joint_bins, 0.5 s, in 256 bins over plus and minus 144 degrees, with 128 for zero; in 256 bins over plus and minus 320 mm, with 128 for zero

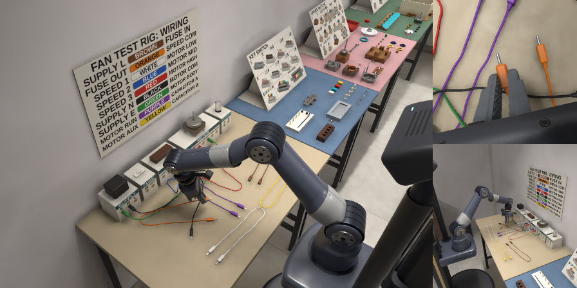R joints -17 53 64 -10 84 157, 534 107 865, -27 -26 -93, -69 73 0, 11. Torso joints 448. Base. Camera -7 726 1906, 45 -58 -68, -79 -61 0

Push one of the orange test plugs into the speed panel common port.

126 127 127 118 122 97 1 128 128 128 128
